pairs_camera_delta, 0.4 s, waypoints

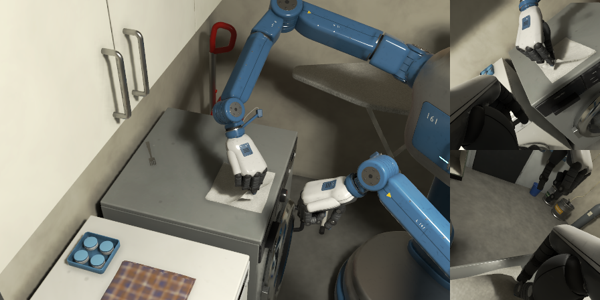R 91 128 1623, 1 77 64, 46 57 -68, 0, tips 21 56 177, 23 75 179, 9 64 89, -14 61 80, -31 59 73. L 267 206 1405, -1 77 64, 95 20 -23, 26, tips 21 -34 176, 22 -100 178, 9 -62 106, -14 -57 94, -31 -56 85. Camera 2044, 0 -77 -64

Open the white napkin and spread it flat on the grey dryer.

R: position x=-4 y=-9 z=-5 rotation rx=+0.0 ry=+1.2 rz=+0.9 thumb thumb_x=+3 thumb_y=+30 thumb_z=-13 index index_x=+6 index_y=-30 index_z=-13 middle middle_x=+0 middle_y=-1 middle_z=+0 ring ring_x=+0 ring_y=+0 ring_z=+0 little little_x=+1 little_y=-1 little_z=+1 | L: grip=+1 thumb thumb_x=+0 thumb_y=+0 thumb_z=+0 index index_x=+0 index_y=+0 index_z=+0 middle middle_x=+0 middle_y=+0 middle_z=+0 ring ring_x=+0 ring_y=+0 ring_z=+0 little little_x=+0 little_y=+1 little_z=+0
